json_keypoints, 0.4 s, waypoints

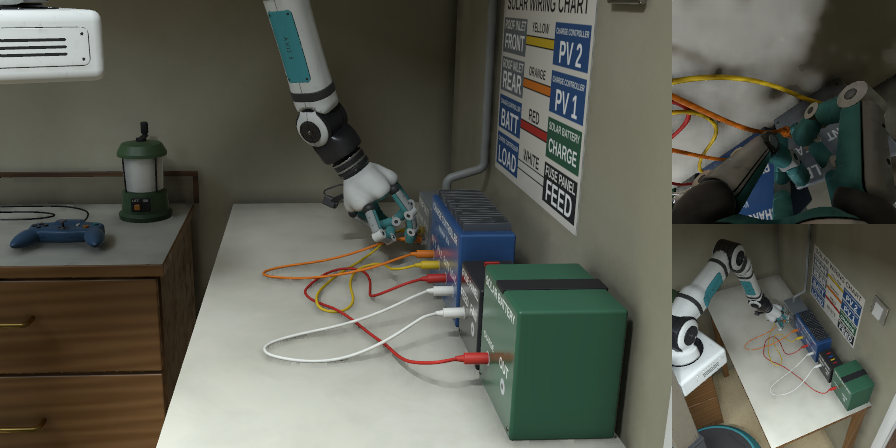R 695 68 46, 50 -28 -82, 72 -40 58, 23, tips 0 28 100, 26 -8 108, 12 9 145, -11 9 144, -25 -8 109. Base. Camera -27 -1052 456, 45 85 -28, 89 -46 0
{"arm": {"points": [634.5, 101.9, 144.6, 679.4, 76.3, 34.2, 709.8, 59.4, 58.7], "thumb": [0.0, 28.1, 100.2], "index": [25.6, -8.1, 107.8], "middle": [12.1, 8.8, 144.7], "ring": [-11.4, 9.4, 144.5], "little": [-25.5, -8.5, 108.7]}, "base": [0.0, 0.0, 0.000]}

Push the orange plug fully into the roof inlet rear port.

{"arm": {"points": [636.4, 99.8, 145.5, 686.9, 71.9, 39.4, 706.6, 61.0, 55.2], "thumb": [0.0, 28.0, 100.3], "index": [25.7, -8.1, 107.9], "middle": [1.2, 8.8, 141.5], "ring": [-0.4, 8.0, 140.5], "little": [-24.7, -8.2, 108.7]}, "base": [0.2, -0.1, 0.000]}
